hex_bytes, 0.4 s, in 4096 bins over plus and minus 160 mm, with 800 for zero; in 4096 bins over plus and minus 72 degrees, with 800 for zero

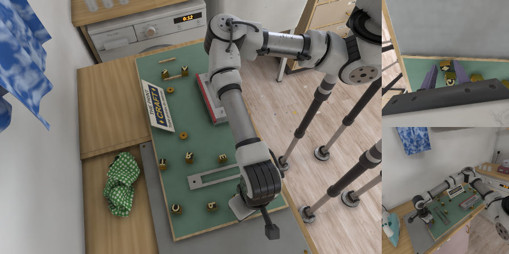R 96 715 182, 0 100 0, -86 0 -51, 40. Base. Camera 1624, -7 84 53, 100 8 0

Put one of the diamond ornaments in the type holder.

811801801800800800AC1800800800
